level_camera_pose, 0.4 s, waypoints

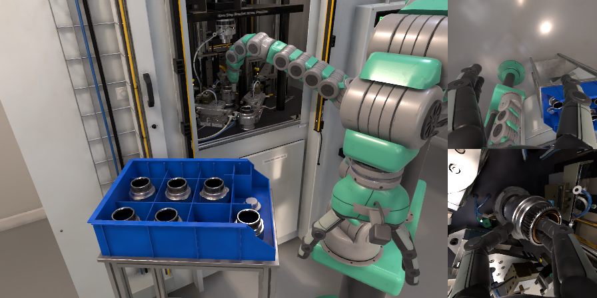R 12 520 1635, -15 89 43, -29 -45 84, 19, tips 0 -22 144, 12 13 147, -12 15 146. L 183 375 332, 0 100 0, -96 0 28, 126, tips 0 75 145, 12 -74 147, -12 -74 147. Camera 667, -2 47 88, 100 4 0
R503630659485589543471455584019t500500500i500500500m500500500 L546594333500600500404500528126t500500500i500500500m500500500

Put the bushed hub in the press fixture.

R503631659485588544471453583005t500522491i500484492m500485493
